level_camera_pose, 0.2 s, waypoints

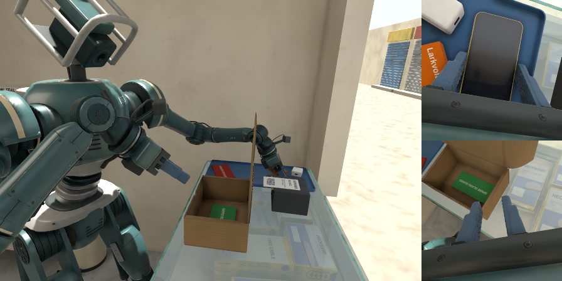R -60 236 515, 64 67 38, 51 0 -86, 30. L 305 446 955, 57 82 -6, -11 0 -99, 70. Base. Camera 466, 1 30 95, 100 -3 0
R485559379564567538551500414030 L576612489557582494489500401070 B500500500

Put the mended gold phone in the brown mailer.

L576609489557582494489500401059
